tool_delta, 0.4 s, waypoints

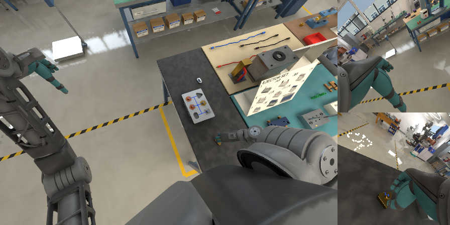R 352 777 62, 0 100 0, -100 0 0, 31, tips 15 24 125, 23 70 126, 6 70 125, -10 40 66. L -408 357 247, 0 100 0, 59 0 -81, 96, tips 15 12 123, 21 -106 124, 4 -106 125, -13 -107 122. Base. Camera 835, 0 95 31, 100 0 0

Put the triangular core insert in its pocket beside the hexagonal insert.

R504498511500500500499t500502500i500499500m500499500r500500500 L500500500 B500500500
